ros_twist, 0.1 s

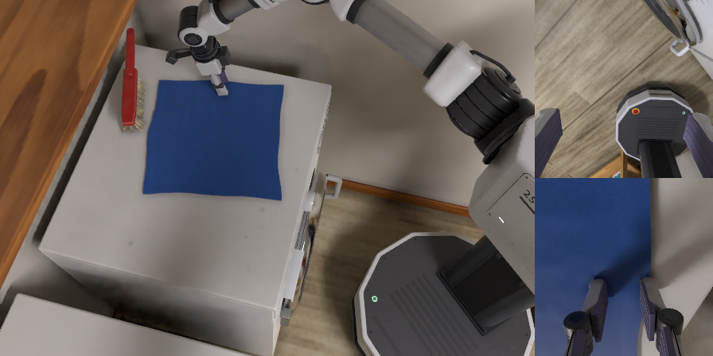R 361 -739 19, -17 11 -98, -54 -84 1, 28. L 679 248 209, 0 0 -100, 0 -100 0, 96. Camera 667 10 1139, -22 -37 -90, -86 51 0

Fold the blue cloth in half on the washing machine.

right_twist: {linear: {x: 0.002, y: 0.023, z: -0.002}, angular: {x: 0.00, y: 0.00, z: 0.00}}
right_gripper: {position: 0.018}
left_twist: {linear: {x: 0.000, y: 0.000, z: 0.000}, angular: {x: 0.00, y: 0.00, z: 0.00}}
left_gripper: {position: 0.096}
